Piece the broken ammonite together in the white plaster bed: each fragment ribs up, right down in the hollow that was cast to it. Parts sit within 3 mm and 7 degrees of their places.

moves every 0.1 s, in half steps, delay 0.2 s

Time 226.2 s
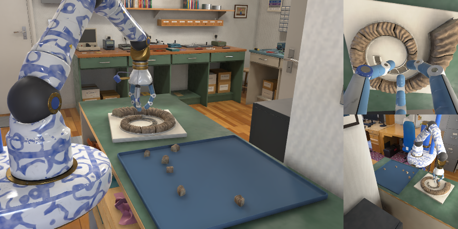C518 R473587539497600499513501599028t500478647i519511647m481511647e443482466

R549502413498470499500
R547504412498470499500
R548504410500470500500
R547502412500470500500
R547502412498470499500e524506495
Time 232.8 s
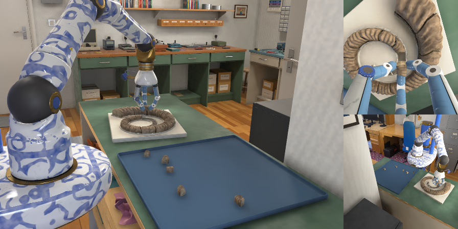C518 R476591551497600501574501567020t500482646i517510647m486509646e440493478

R501528494500500500500
R500516493
hold
hold
hold
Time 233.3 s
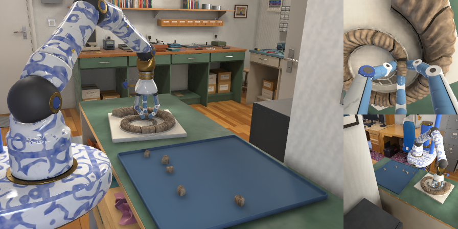C518 R476597550497600500574502567020t500482646i517510647m486509646e441496480

R498502499501498498500
R497504501
R497506501500498500500
Rt500504498i493495496m502500499
R500502496t500501500i498498499m501500500
Rt500499500i501500500m499500500
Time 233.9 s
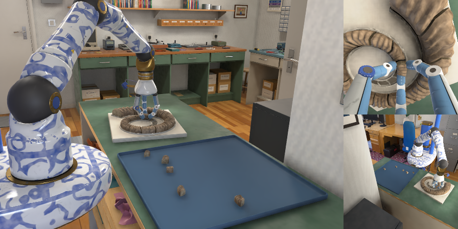C518 R476598551498600500573501568020t500482646i517510647m486509646e440496480

Rt500498500i501500500m499501500
Rt500498500i501501500m498501500
Rt500498500i502501500m498502500
Rt500497500i503502500m497502500
Ri502501500m497502500
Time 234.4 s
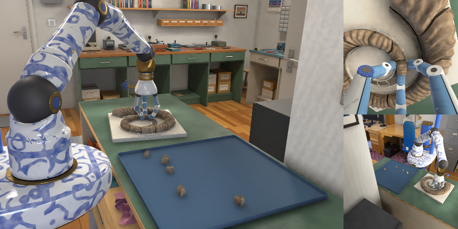C518 R476598551498600500573501568025t500480647i519511647m484510647e441497480

Ri500500499
Rm498501500
R496500495502498501500m499500500
R493502496502490501500
R490502497500480500500
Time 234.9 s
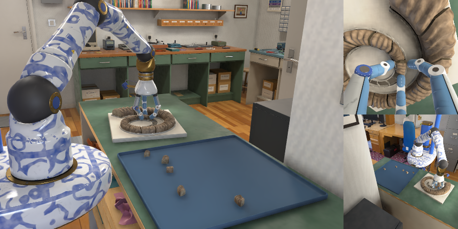C518 R476598551498600500573501568030t500477647i521512647m481512647e441497480

R489500496500474500500
R487500495500476500500
R491500495500484500500
hold
R500500496500504500500
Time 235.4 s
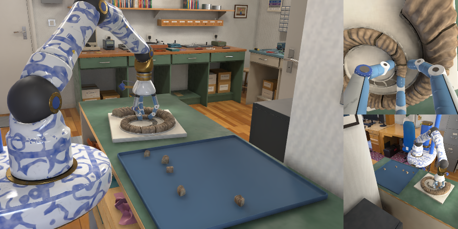C518 R473599551497600500559502581030t500477647i520511647m480512647e441496480

R502498497500510500500
R502488497500510500500
R500478496501506498500
R499470495503504499500
R499472495
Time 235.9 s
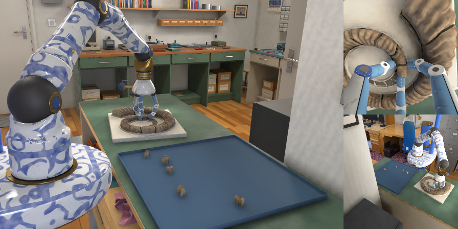C518 R474598552497600500562502578030t500477647i520511647m480512647e441496480

R500482496500502500500
hold
hold
hold
R502488492500516500500t500494500i504503500m495503500
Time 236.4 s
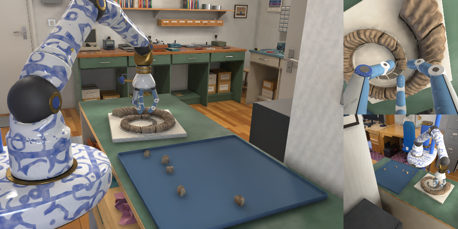C518 R474592552498600501564501577030t500477647i520511647m480512647e440493478

R507478488500532500500t500492500i507504500m493504500
R509484489500538500500i506504500
R509496489500538500500
R509502492500536500500
R508500491500536500500
